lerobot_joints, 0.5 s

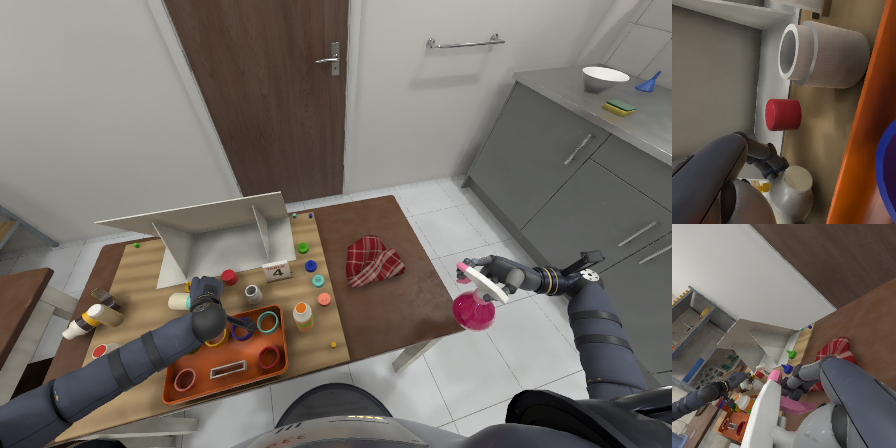R joints -10 36 24 81 118 -100 -2, 341 -344 191, -39 92 -9, 92 38 -11, 51, tips 14 16 124, 23 77 125, 6 85 125, -10 43 56, -22 42 51. L joints 12 51 -56 113 -16 -81 44, 430 343 37, 7 66 -75, -99 12 0, 38, tips 15 -18 124, 23 -71 125, 6 -72 125, -10 -42 56, -22 -42 51. Torso joints 745. Base. Camera 127 -7 702, 63 -6 -77, -9 -100 0
{"right_j1.pos": -9.8, "right_j2.pos": 35.7, "right_j3.pos": 24.2, "right_j4.pos": 81.4, "right_j5.pos": 118.2, "right_j6.pos": -100.1, "right_j7.pos": -1.9, "right_grip.pos": 53, "right_thumb_x.pos": 14.5, "right_thumb_y.pos": 15.7, "right_thumb_z.pos": 124.0, "right_index_x.pos": 23.3, "right_index_y.pos": 77.5, "right_index_z.pos": 125.3, "right_middle_x.pos": 5.6, "right_middle_y.pos": 85.4, "right_middle_z.pos": 124.8, "right_ring_x.pos": -10.0, "right_ring_y.pos": 42.6, "right_ring_z.pos": 55.6, "right_little_x.pos": -21.8, "right_little_y.pos": 41.9, "right_little_z.pos": 50.6, "left_j1.pos": 12.0, "left_j2.pos": 50.9, "left_j3.pos": -56.2, "left_j4.pos": 112.8, "left_j5.pos": -16.3, "left_j6.pos": -80.7, "left_j7.pos": 44.1, "left_grip.pos": 39, "left_thumb_x.pos": 15.1, "left_thumb_y.pos": -18.2, "left_thumb_z.pos": 124.1, "left_index_x.pos": 23.1, "left_index_y.pos": -70.5, "left_index_z.pos": 125.1, "left_middle_x.pos": 5.9, "left_middle_y.pos": -71.7, "left_middle_z.pos": 125.1, "left_ring_x.pos": -10.1, "left_ring_y.pos": -42.1, "left_ring_z.pos": 56.3, "left_little_x.pos": -21.7, "left_little_y.pos": -41.5, "left_little_z.pos": 51.2, "t1.pos": 745.1, "forward.pos": 0.0, "left.pos": 0.0, "turn_left.pos": 0.0}

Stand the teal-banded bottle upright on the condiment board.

{"right_j1.pos": -9.9, "right_j2.pos": 35.7, "right_j3.pos": 24.3, "right_j4.pos": 81.6, "right_j5.pos": 118.2, "right_j6.pos": -100.0, "right_j7.pos": -1.7, "right_grip.pos": 38, "right_thumb_x.pos": 16.7, "right_thumb_y.pos": 24.7, "right_thumb_z.pos": 123.2, "right_index_x.pos": 22.8, "right_index_y.pos": 70.5, "right_index_z.pos": 124.4, "right_middle_x.pos": 5.4, "right_middle_y.pos": 81.8, "right_middle_z.pos": 125.2, "right_ring_x.pos": -10.3, "right_ring_y.pos": 42.6, "right_ring_z.pos": 55.6, "right_little_x.pos": -21.4, "right_little_y.pos": 41.8, "right_little_z.pos": 50.6, "left_j1.pos": 11.5, "left_j2.pos": 53.0, "left_j3.pos": -51.5, "left_j4.pos": 116.6, "left_j5.pos": -8.6, "left_j6.pos": -81.0, "left_j7.pos": 47.1, "left_grip.pos": 24, "left_thumb_x.pos": 16.7, "left_thumb_y.pos": -47.2, "left_thumb_z.pos": 116.1, "left_index_x.pos": 21.6, "left_index_y.pos": -56.6, "left_index_z.pos": 121.2, "left_middle_x.pos": 5.9, "left_middle_y.pos": -57.8, "left_middle_z.pos": 120.7, "left_ring_x.pos": -10.5, "left_ring_y.pos": -41.6, "left_ring_z.pos": 56.8, "left_little_x.pos": -21.2, "left_little_y.pos": -41.1, "left_little_z.pos": 51.5, "t1.pos": 745.3, "forward.pos": 0.0, "left.pos": 0.0, "turn_left.pos": 0.0}
